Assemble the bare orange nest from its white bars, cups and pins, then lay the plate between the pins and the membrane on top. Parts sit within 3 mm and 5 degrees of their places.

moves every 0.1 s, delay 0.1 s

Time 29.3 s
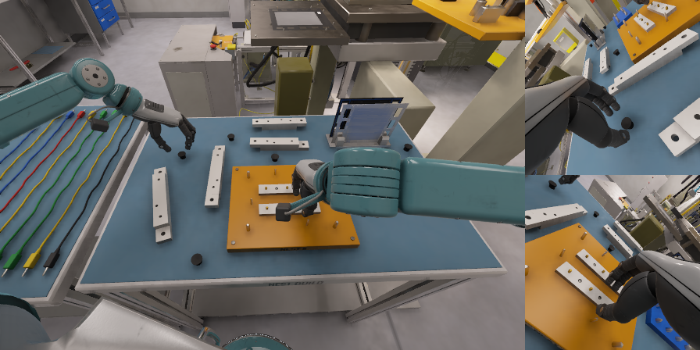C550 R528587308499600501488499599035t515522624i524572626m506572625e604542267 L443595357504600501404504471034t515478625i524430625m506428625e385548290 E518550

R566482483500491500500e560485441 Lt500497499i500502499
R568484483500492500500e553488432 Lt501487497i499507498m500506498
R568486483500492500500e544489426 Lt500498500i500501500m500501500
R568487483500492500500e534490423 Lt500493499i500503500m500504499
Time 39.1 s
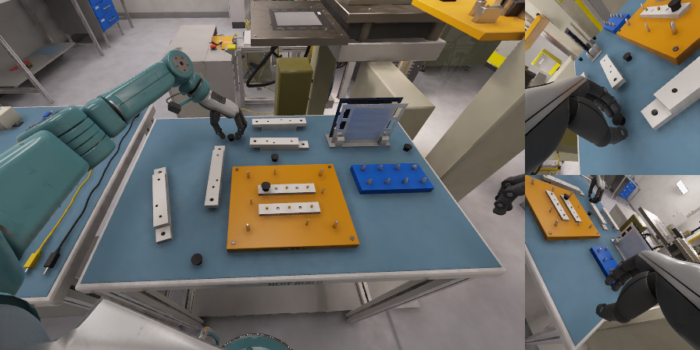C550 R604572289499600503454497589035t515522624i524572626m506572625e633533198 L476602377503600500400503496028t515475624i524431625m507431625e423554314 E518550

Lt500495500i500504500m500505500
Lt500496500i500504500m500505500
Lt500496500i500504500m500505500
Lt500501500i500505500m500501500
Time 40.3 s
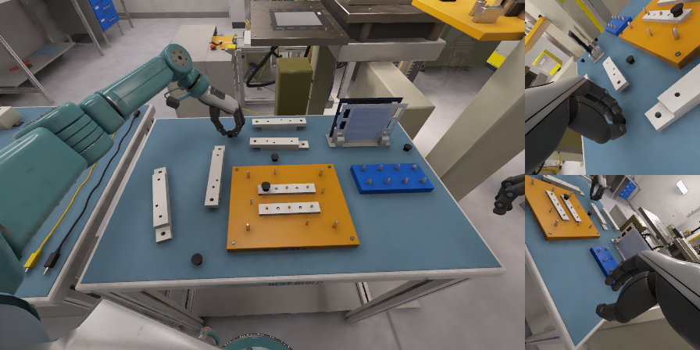C550 R604572289499600503454497589035t515522624i524572626m506572625e633533198 L476598377503600500400503496016t515469624i524437625m507439625e423553314 E518550

hold
hold
L506491488
L512483473
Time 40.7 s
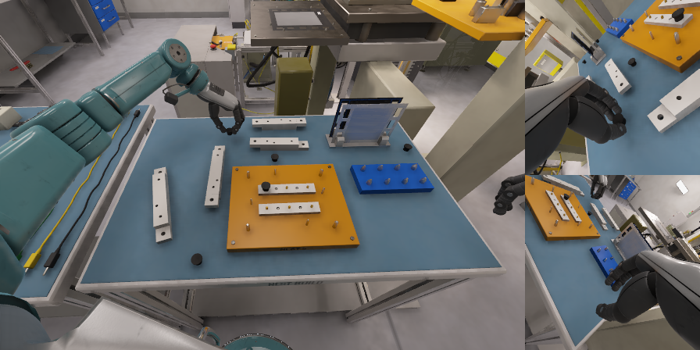C550 R604572289499600503454497589035t515522624i524572626m506572625e633533198 L476596377503600500400503496016t515469624i524437625m507439625e422552315 E518550

L518481456
L523485443
L526490437e474500487
L527494435499500500500e481498490
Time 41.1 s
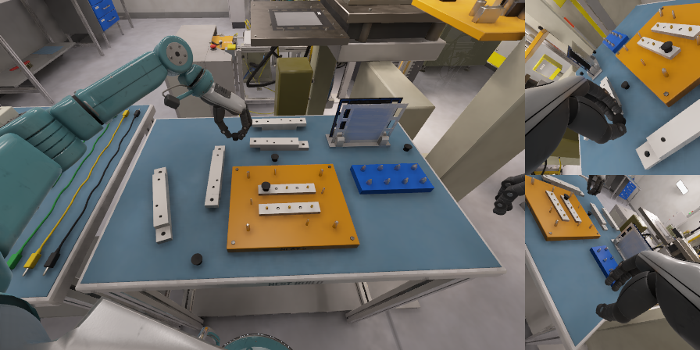C550 R604572289499600503454497589035t515522624i524572626m506572625e633533198 L483589360503600501400503496016t515469624i524437625m507439625e411553310 E518550

L527495434
L527496433499501500500
L527499434
L525504437
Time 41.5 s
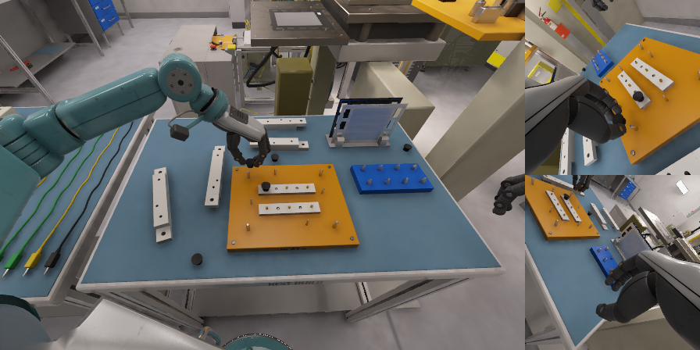C550 R604572289499600503454497589035t515522624i524572626m506572625e633533198 L496586328502600501400502496016t515469624i524437625m507439625e406554307 E518550

L519511452499500500500
L512516468
L506512485
L502505495
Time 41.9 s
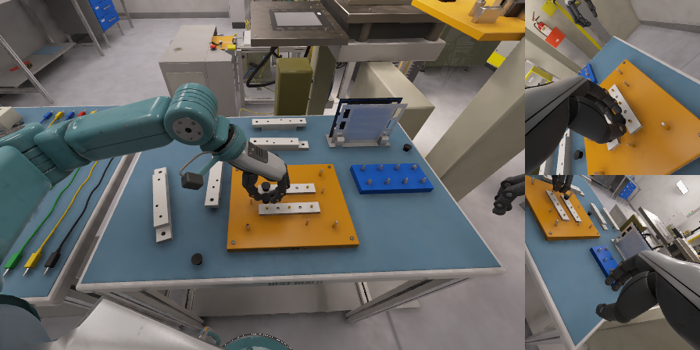C550 R604572289499600503454497589035t515522624i524572626m506572625e633533198 L503590311502600501400502496016t515469624i524437625m507439625e408557307 E518550

hold
hold
L499501502
L498501503501500500500
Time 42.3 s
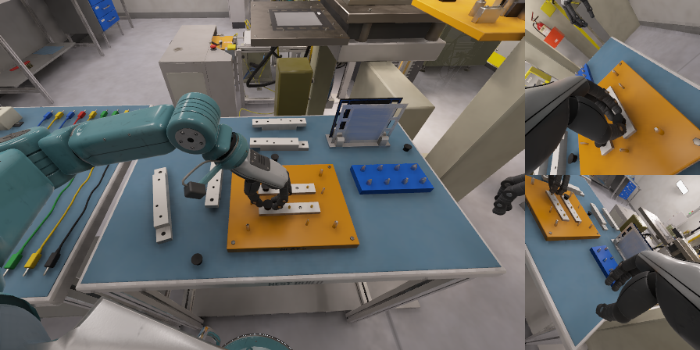C550 R604572289499600503454497589035t515522624i524572626m506572625e633533198 L504592310502600500400502496016t515469624i524437625m507439625e408558307 E518550

hold
L500500501501500500500
hold
hold
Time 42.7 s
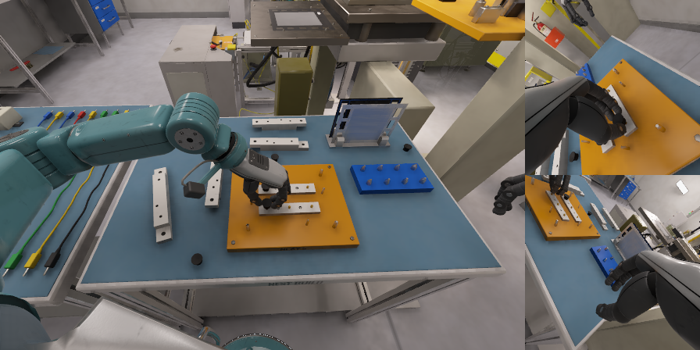C550 R604572289499600503454497589035t515522624i524572626m506572625e633533198 L503592311502600502400502496016t515469624i524437625m507439625e408558306 E518550

L500502499
L500504499501500499500
L500506499
L499506500
L499505501
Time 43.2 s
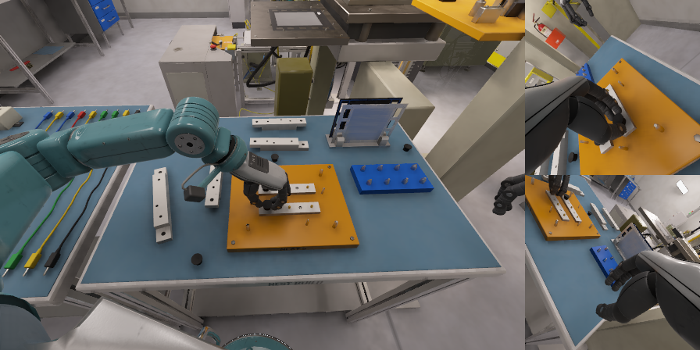C550 R604572289499600503454497589035t515522624i524572626m506572625e633533198 L503594310503600503400503496016t515469624i524437625m507439625e408559306 E518550

L500504501
hold
hold
hold
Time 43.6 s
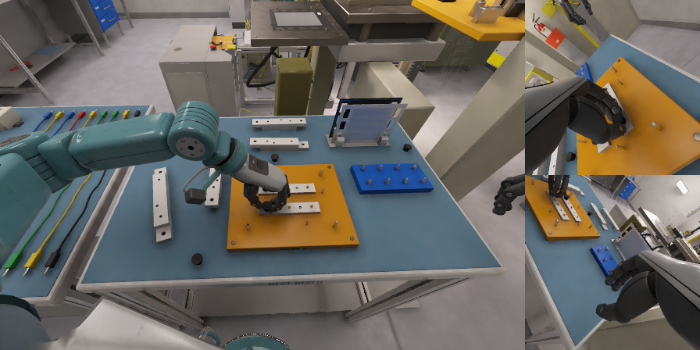C550 R604572289499600503454497589035t515522624i524572626m506572625e633533198 L503595311503600503400503496016t515469624i524437625m507439626e407559305 E518550

L499501500t500498500i500501500m500501500
L499500500t501500500i500501500m500499500
Lt500501500i500499500
Lt500502500i500498500m500498500
Lt500502500i500497500m500498500
L500500500t500503500i500497500m500497500
L500496500t500504500i500497500m500494500
L500490503500501500500m500495500
